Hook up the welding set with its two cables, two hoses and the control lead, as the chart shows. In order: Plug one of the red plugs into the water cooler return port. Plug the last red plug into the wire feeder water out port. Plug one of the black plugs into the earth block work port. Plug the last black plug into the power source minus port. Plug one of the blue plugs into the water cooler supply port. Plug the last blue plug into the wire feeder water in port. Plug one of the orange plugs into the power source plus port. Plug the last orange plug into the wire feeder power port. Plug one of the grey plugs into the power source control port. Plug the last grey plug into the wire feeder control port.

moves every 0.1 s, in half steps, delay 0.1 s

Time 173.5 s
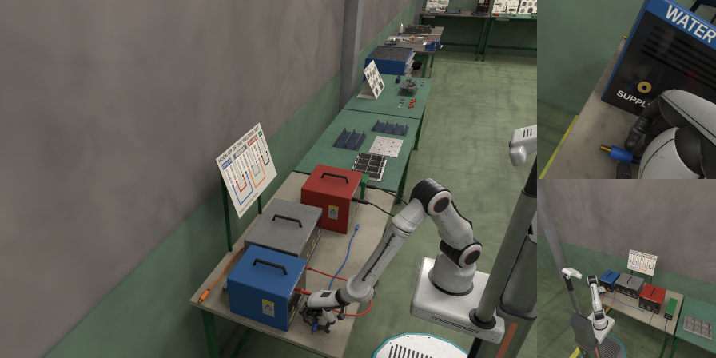C532 R538831502490599490417497555007t525545654i525586657m509562605r486557594l470555585e630683515

Rt500503501i500495500
Rt500504501i500495500
Rt500504500i500498500
Rt500506498i501493497m500500499r500500499l500500499
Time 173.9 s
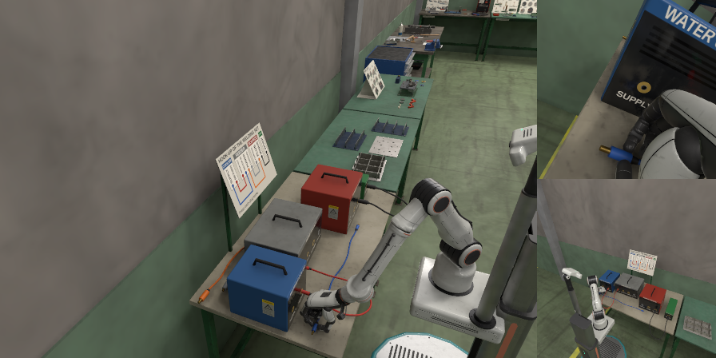C532 R538831502490599490417497556002t525548655i526581658m509562605r486557594l470555585e630683515

Rt501514494i503485492m500500496r500500496l500500496
Rt502521489i504478487m500499495l501500496
Ri504479487m500500495r500500496l501501496
Rt503521490m500500495r500500496l501501496
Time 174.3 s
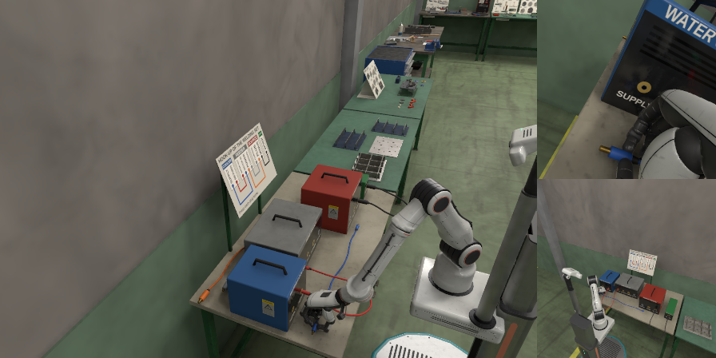C532 R538831503490599490417497555000t524550654i527579657m509561601r486557590l470556581e630683515

R502496501497500501500i503479487m500500496r499500496
R501488503495500502500m500500496r499501496l500501497
R501478503491500505500m500500496r500501496l500501497
R503468503490500507500m500500496r500501496l500501497
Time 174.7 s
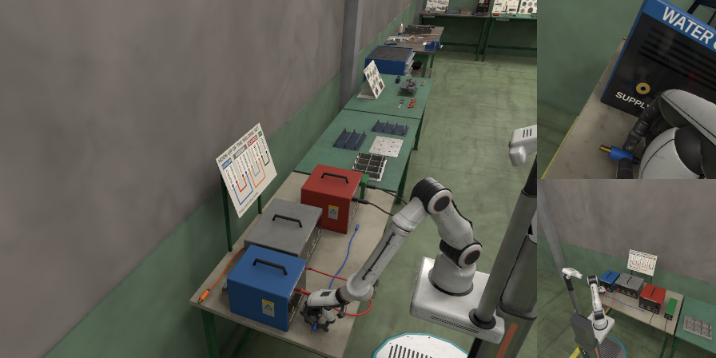C532 R538829503490599488417498555000t524550654i526579657m509562595r486557585l470557577e631683515

R505462504490500507500m500501496r500501497l500501497
R502456505488500508500
R502462505489500506500m500502498r499502498l500501498
R503468503491500505500
